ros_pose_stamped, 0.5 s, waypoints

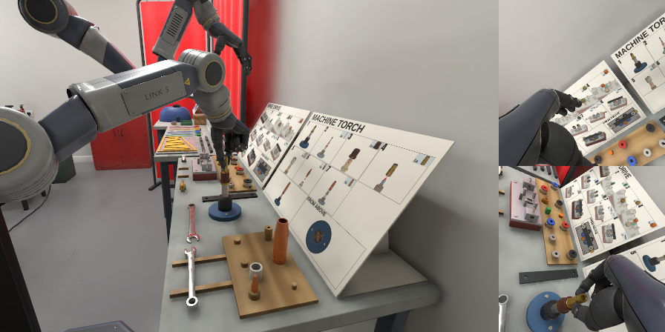R 511 -37 149, 0 0 -100, 62 78 0, 1, tips 13 35 124, 17 59 125, 7 44 71, -10 41 63, -21 40 56. L 560 206 381, 0 0 -100, -100 0 0, 96, tips 15 12 123, 21 -106 124, 4 -106 125, -13 -107 122, -28 -104 102. Base. Camera 432 -605 328, 23 92 -32, 97 -23 4
right_pose: {position: {x: 0.5111, y: -0.0370, z: 0.1488}, orientation: {x: -0.328, y: -0.945, z: 0.000, w: 0.001}}
right_gripper: {position: 0.0011}
right_thumb: {thumb_x: 0.0132, thumb_y: 0.0352, thumb_z: 0.1240}
right_index: {index_x: 0.0167, index_y: 0.0585, index_z: 0.1252}
right_middle: {middle_x: 0.0069, middle_y: 0.0441, middle_z: 0.0706}
right_ring: {ring_x: -0.0099, ring_y: 0.0406, ring_z: 0.0625}
right_little: {little_x: -0.0209, little_y: 0.0402, little_z: 0.0560}
left_pose: {position: {x: 0.5597, y: 0.2060, z: 0.3814}, orientation: {x: 0.707, y: -0.707, z: -0.001, w: 0.001}}
left_gripper: {position: 0.0960}
left_thumb: {thumb_x: 0.0150, thumb_y: 0.0120, thumb_z: 0.1231}
left_index: {index_x: 0.0211, index_y: -0.1057, index_z: 0.1242}
left_middle: {middle_x: 0.0040, middle_y: -0.1062, middle_z: 0.1253}
left_ring: {ring_x: -0.0126, ring_y: -0.1069, ring_z: 0.1215}
left_little: {little_x: -0.0282, little_y: -0.1044, little_z: 0.1022}
base: {forward: 0.0000, left: 0.0000, turn_left: 0.000}

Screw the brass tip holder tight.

right_pose: {position: {x: 0.5109, y: -0.0371, z: 0.1491}, orientation: {x: -0.328, y: -0.945, z: 0.000, w: 0.001}}
right_gripper: {position: 0.0094}
right_thumb: {thumb_x: 0.0093, thumb_y: 0.0303, thumb_z: 0.1240}
right_index: {index_x: 0.0204, index_y: 0.0634, index_z: 0.1253}
right_middle: {middle_x: 0.0069, middle_y: 0.0440, middle_z: 0.0706}
right_little: {little_x: -0.0205, little_y: 0.0403, little_z: 0.0561}
left_pose: {position: {x: 0.5595, y: 0.2059, z: 0.3815}, orientation: {x: 0.707, y: -0.707, z: -0.001, w: 0.000}}
base: {forward: -0.0002, left: -0.0001, turn_left: 0.000}
